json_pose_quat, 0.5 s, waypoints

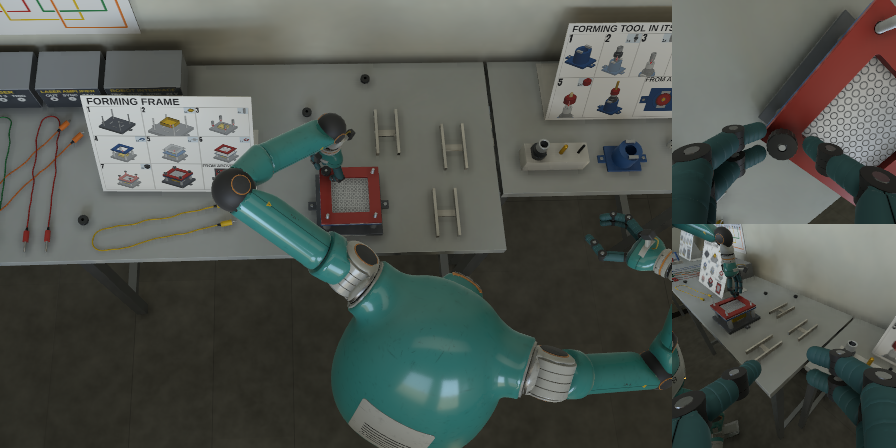R 399 -217 321, 23 86 -45, 97 -24 4, 40, tips 0 -29 146, 12 28 146, -12 28 146. L 317 438 107, -2 0 -100, -40 -92 0, 32, tips 0 26 145, 12 -24 147, -12 -24 146. Base. Camera -351 137 1784, 31 12 -94, 47 -88 4
{"right": {"position": [0.399, -0.217, 0.321], "rotation": [0.309, -0.663, -0.535, -0.422], "gripper": 0.040, "thumb": [0.000, -0.029, 0.146], "index": [0.012, 0.028, 0.146], "middle": [-0.012, 0.028, 0.146]}, "left": {"position": [0.317, 0.438, 0.107], "rotation": [0.000, 0.979, -0.204, -0.011], "gripper": 0.032, "thumb": [0.000, 0.026, 0.145], "index": [0.012, -0.024, 0.147], "middle": [-0.012, -0.024, 0.146]}, "base": [0.000, 0.000, 0.000]}

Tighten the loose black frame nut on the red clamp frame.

{"left": {"position": [0.319, 0.439, 0.107], "rotation": [0.001, 0.934, 0.357, -0.014]}}
